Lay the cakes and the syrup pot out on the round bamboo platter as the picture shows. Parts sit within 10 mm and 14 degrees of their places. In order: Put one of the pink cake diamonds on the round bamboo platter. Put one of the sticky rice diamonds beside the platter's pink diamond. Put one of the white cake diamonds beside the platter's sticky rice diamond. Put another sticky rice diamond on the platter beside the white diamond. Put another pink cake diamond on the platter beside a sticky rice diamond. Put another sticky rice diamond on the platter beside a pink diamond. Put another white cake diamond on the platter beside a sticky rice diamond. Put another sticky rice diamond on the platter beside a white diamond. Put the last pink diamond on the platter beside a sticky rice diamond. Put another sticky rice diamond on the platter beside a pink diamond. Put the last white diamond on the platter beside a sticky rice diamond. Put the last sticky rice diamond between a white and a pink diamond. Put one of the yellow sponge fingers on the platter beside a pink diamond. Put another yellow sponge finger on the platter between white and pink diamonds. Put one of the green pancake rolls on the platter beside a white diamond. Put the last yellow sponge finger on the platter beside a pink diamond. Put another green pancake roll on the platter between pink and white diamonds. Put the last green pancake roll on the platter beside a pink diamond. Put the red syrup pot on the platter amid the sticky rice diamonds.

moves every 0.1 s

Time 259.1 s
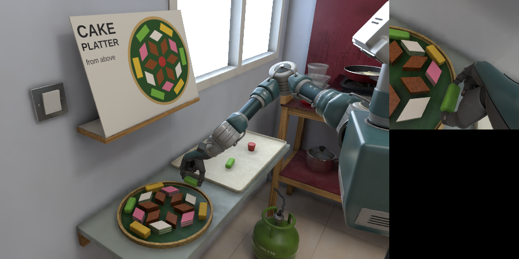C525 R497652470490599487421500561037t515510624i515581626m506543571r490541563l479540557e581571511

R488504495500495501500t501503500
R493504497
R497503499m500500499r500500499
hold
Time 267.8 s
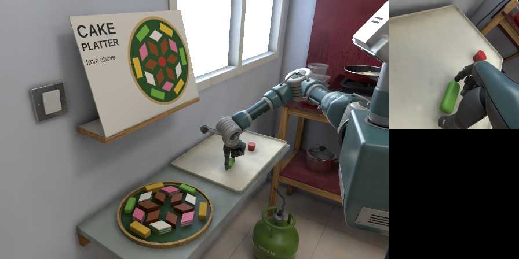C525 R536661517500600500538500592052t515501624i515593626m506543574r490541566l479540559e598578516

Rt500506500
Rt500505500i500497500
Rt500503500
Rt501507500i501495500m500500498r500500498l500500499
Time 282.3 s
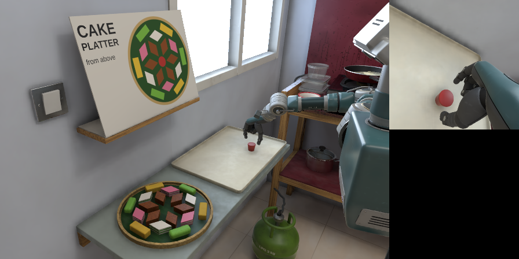C525 R565652551500600500438500578039t515510624i515585625m506544573r490540566l478539559e658590505

R501513501t500503500i500496500m500500501
R500513500t500506500i500494500m500500498r500500498l500500498
R501511498t500499500i500499500m501500500r501500500l500500501
R500507498t500504500i500494500m500500499r500500499l500500499
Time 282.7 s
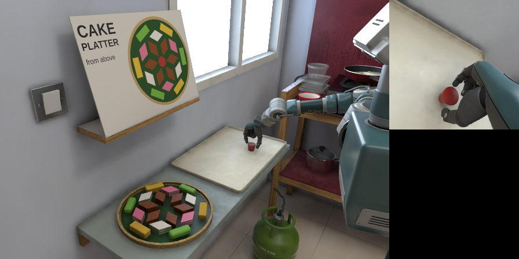C525 R565658551500600500438500578030t515515624i515578625m506544573r490540565l479539558e657589506

R499504499t500499500i500501500m500500502r500500501l500500501
R499502499
Rm500500501r500500501
hold
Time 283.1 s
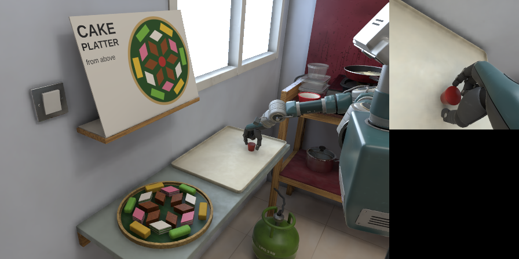C525 R565659551500600500438500578031t515515624i515579625m506543574r490540566l478539559e657589506

hold
Rt500506500i500494500
Rt500511500i500489500
Rt500504500i500497500m500500499
Rt500507499i500494499m500500497r500500497l500500498
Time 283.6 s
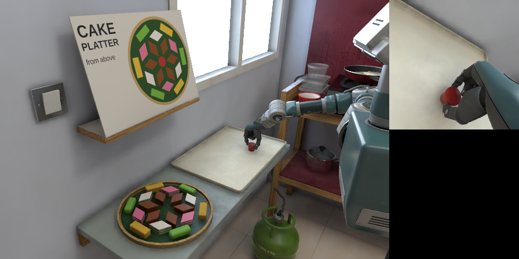C525 R565659551500600500438500578021t515522624i515572625m506543574r490540566l478539559e657589506

Rt500507499i500493499m500500497l501500497
Rm500500497r500500497
Rt501506499i501494499m500500497r500500497l501501497
Rt501507499i501493499m500500497r500500497
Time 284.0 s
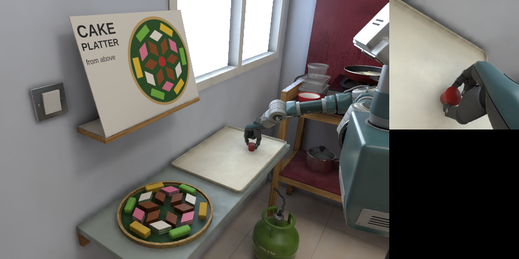C525 R565659551500600500438500578018t515524624i515570625m506544570r490540562l479539556e657589506

Rm500500497r500500497l500500498
Rm500500497l500500498
hold
Rt500507499m500501498r500501498l500501499
hold
R501498499
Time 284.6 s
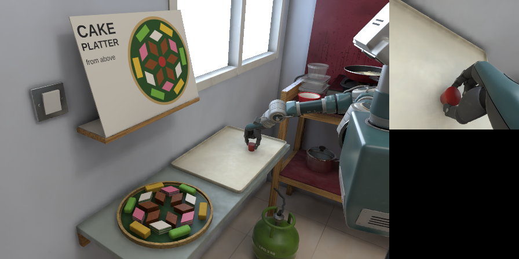C525 R565659551500600500438500578018t515524624i515569625m506544565r490541558l479541553e657589506

R501495499m500500499r499502499l500501499
R501490499e502504498
R501485499
R499483498
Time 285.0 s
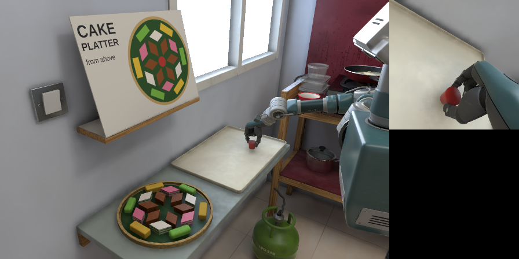C525 R565656552500600500438500578018t515524624i515569626m506544564r490543557l478541552e658590505

R496484494
R490486488
R485489482
R480493476500499500500
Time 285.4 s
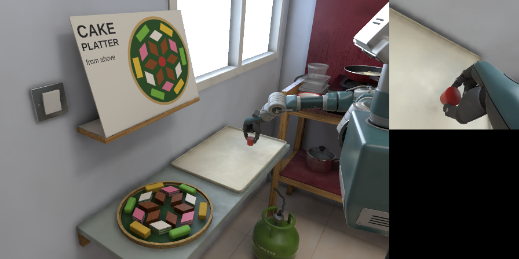C525 R561650547500600500438500578018t515524624i515569626m506544564r490543557l478542552e657589506

R476496470500498500500e487498508
R473498465500498500500
R471499462500497500500
R469499460500497500500
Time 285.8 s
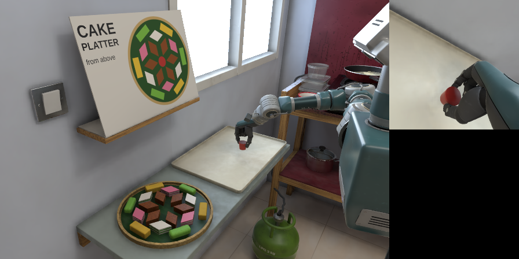C525 R552649535500600500436499577018t515524624i515569626m506544564r490543557l478542552e649587510

R467498459500497500500
R466497459500496500500
R467498459500496500500
R468499460499496500500e458487510
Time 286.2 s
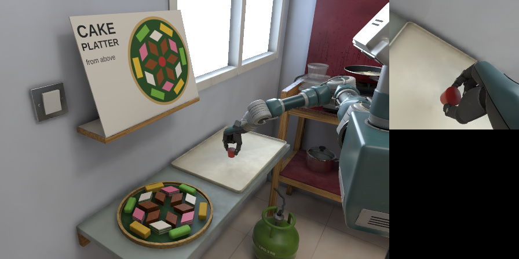C525 R538648518500600501432499573018t515524624i515569626m506544564r490543557l478542552e633582516

R468498461499496500500e455485507
R468498460500496500500
R469498459500496500500
R469499460500496500500
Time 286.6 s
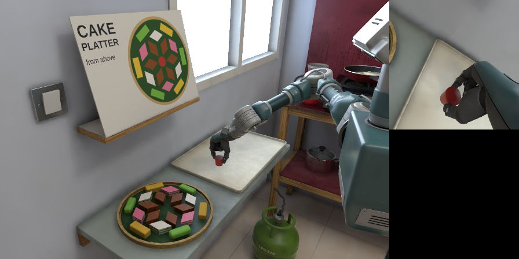C525 R522648498500600500427500568018t515524624i515569626m506544564r490543557l478542552e613577518

R469498461500496500500e452490496
R468498462500496500500e451490493
R467497462500496501500e452492490
R466499461500496501500
